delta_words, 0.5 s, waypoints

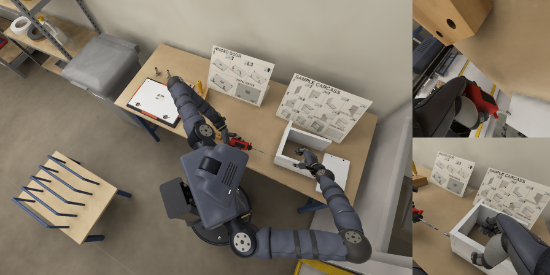R 352 1115 343, -38 91 18, 31 -6 95, 49, tips 15 14 124, 21 79 125, 4 79 125, -12 80 122, -28 82 109. L 73 1183 468, 90 -1 -43, 33 -64 69, 35, tips 13 -24 124, 19 -73 126, 5 -74 126, -12 -65 122, -28 -67 109. Base. Camera 1282, -10 91 40, 99 11 0

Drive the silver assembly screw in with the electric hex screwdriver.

R left 10 down 20 away 4 tipaway 0 open 1t500500500i500500500m500500500l500500500 L up 1 tipaway 0 close 15t503456480i501532489m500519493r500500500l500500500 B500500500
